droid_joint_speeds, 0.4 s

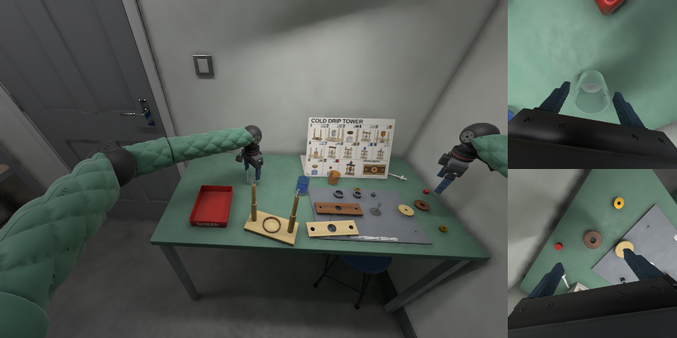R joints 3 73 4 89 72 -97 -45, 621 -821 150, 0 0 -100, -68 73 0, 110. L joints 78 13 -93 73 80 -81 2, 871 -92 61, 0 0 -100, 86 50 0, 79. Torso joints 680. Base. Camera 148 -18 689, 76 -9 -64, -12 -99 0

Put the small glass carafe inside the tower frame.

[0.00, 0.00, 0.00, 0.00, 0.00, 0.00, 0.00, 0.00, 0.00, -0.01, 0.00, -0.01, 0.00, -0.01, 0.00, 0.35, 0.000, 0.000, 0.000, 0.000]
